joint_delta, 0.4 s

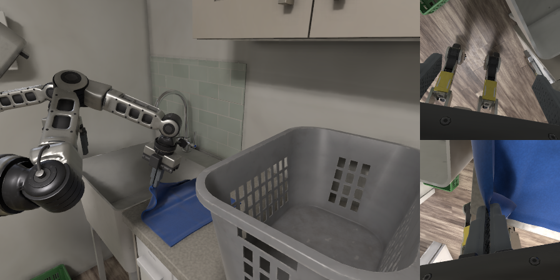R joints 125 -17 112 118 66 84 -68, 318 -361 1010, 3 30 -95, -37 -88 -29, 3. L joints 105 6 -82 85 104 -100 81, 401 -41 1080, 0 0 -100, 0 -100 0, 110. Torso joints 402. Camera -403 -555 1436, 93 2 -36, 2 -100 1

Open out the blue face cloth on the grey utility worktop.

R531483599529570511657497 L499500500500500501500500
